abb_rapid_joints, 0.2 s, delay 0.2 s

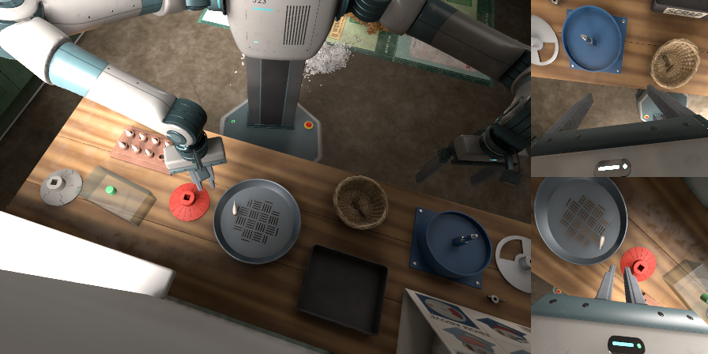R joints 116 38 -119 119 -82 68 -121, 540 -177 94, 7 1 -100, 28 -96 1, 21. L joints 72 65 -49 110 91 -115 43, 521 433 158, 0 0 -100, 0 -100 0, 128. Torso joints 604. Base. Camera 847 -25 851, -40 1 -91, -4 100 2
T_ROB_R: MoveAbsJ [115.9,37.9,-118.6,119.0,-81.6,68.3,-120.8], vmax, fine, tool0;
T_ROB_R: g_MoveTo 21.2;
T_ROB_L: MoveAbsJ [71.8,64.7,-49.3,110.3,90.9,-115.2,43.0], vmax, fine, tool0;
T_ROB_L: g_MoveTo 128.0;
Set_torso [604.2];
Set_base [0.0,0.0,0.0];

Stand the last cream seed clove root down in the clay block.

T_ROB_R: MoveAbsJ [113.0,32.0,-119.4,127.2,-111.1,62.7,-90.5], vmax, fine, tool0;
T_ROB_L: MoveAbsJ [71.8,64.7,-49.4,110.2,90.9,-115.1,43.0], vmax, fine, tool0;
Set_base [0.0,0.1,0.0];
